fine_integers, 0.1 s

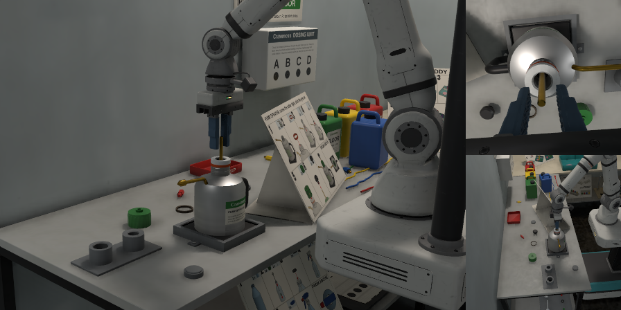R 458 138 984, 0 0 -100, 0 100 0, 28. Base. Camera -383 1139 1309, 60 -75 -26, -78 -63 2
45797,13776,98353,3,31401,-21,2776,0,0,0

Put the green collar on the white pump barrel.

46044,13868,101867,-10,31411,-35,2776,0,0,0
